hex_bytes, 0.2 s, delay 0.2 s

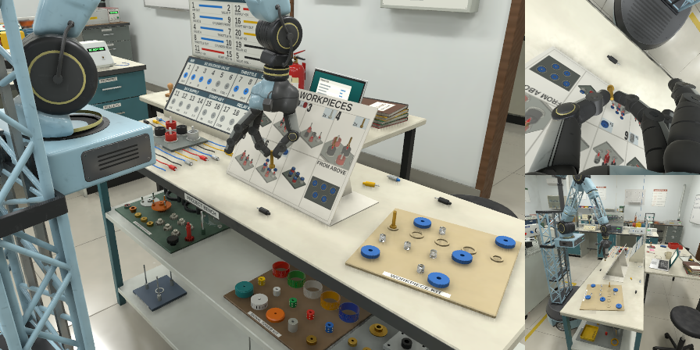R 18 406 1072, -6 100 2, -97 -6 25, 4, tips 0 -16 176, 30 100 173, 0 11 178, -30 106 172. Base. Camera 566, 0 41 91, 100 1 0

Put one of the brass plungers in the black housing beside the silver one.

583A8F82D7FC819652FFF8008008008008117FE8008067FE800800800800800800
